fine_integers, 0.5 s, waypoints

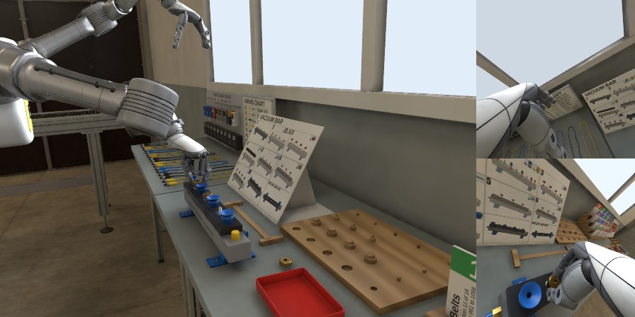R 521 -310 96, 0 -1 -100, 47 -88 0, 12, tips 15 31 133, 17 69 135, 7 48 68, -11 47 60. L 674 -29 505, 0 0 -100, -100 0 0, 104, tips 9 10 133, 25 -112 135, 6 -113 135, -11 -113 131. Camera 86 -1242 415, 51 82 -24, 84 -54 -5
52116,-30994,9646,30419,7671,-54,1181,1536,3071,13345,1710,6920,13488,696,4824,6795,-1067,4672,6021,67398,-2925,50543,-22211,22210,45,10370,877,991,13309,2492,-11246,13485,649,-11256,13531,-1138,-11317,13131

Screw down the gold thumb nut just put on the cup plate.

52056,-30906,9656,30407,7653,-132,1875,1414,2644,13358,1659,7451,13516,694,4791,6804,-1066,4704,6022,67382,-2936,50576,-22217,22211,43,10370,877,991,13309,2492,-11246,13485,649,-11256,13531,-1138,-11317,13131
